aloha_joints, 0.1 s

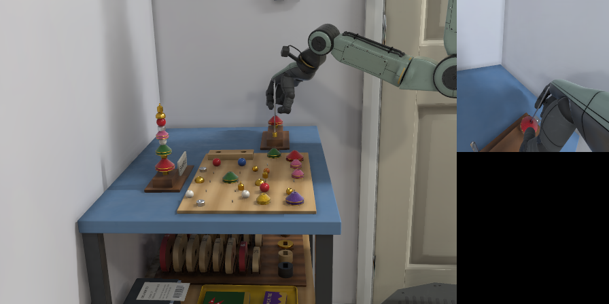R joints 13 -5 115 -13 -72 48, 553 -127 835, 26 18 -95, 57 -82 1, 30, tips 22 22 128, 22 90 130, 8 53 89, -13 48 79. Torso joints 655. Base. Camera 276 1308 1155, 27 -92 -29, -96 -27 -4
[0.231, -0.083, 2.015, -0.231, -1.254, 0.832, 0.26, 0.022, 0.022, 0.128, 0.022, 0.090, 0.130, 0.008, 0.053, 0.089, -0.013, 0.048, 0.079, 0.655, 0.000, 0.000, 0.000]

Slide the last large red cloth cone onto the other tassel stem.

[0.234, -0.049, 2.113, -0.220, -1.385, 0.797, 0.26, 0.022, 0.022, 0.128, 0.022, 0.091, 0.130, 0.008, 0.053, 0.089, -0.013, 0.048, 0.079, 0.655, 0.000, 0.000, 0.000]
